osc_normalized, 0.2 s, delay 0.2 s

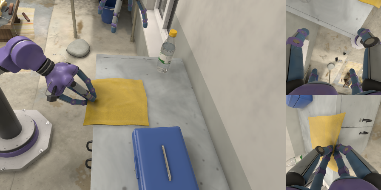R 592 -337 922, 70 -10 -71, -46 69 -56, 0, tips 0 -11 181, 14 1 182, 2 8 183, -12 -4 182. L 737 19 1071, 0 0 -100, -41 -91 0, 195, tips 0 110 179, 110 0 179, 0 -110 179, -110 0 179. Camera 630 -854 1554, 21 63 -75, 98 -14 16

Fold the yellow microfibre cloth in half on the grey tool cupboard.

[0.033, -0.002, 0.031, 0.025, 0.178, -0.001, 1.00, 0.000, 0.000, 0.000, 0.000, 0.000, 0.000, 0.000, 0.000, 0.000, 0.000, 0.000, 0.000, 0.000, 0.000, 0.000, 0.000, 0.000, 0.000, -1.00, 0.000, 0.000, 0.000, 0.000, 0.000, 0.000, 0.000, 0.000, 0.000, 0.000, 0.000, 0.000]
